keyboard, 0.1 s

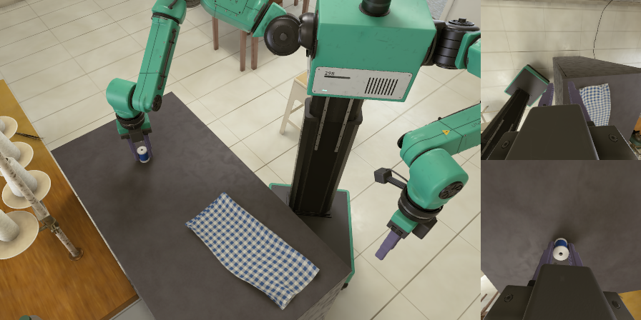R -280 849 689, 0 100 0, -95 0 -31, 27. L 299 737 346, -10 99 -10, -73 -14 -67, 29. Camera 872, 0 79 62, 100 0 0

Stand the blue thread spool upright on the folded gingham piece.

R> d1 r6 x27
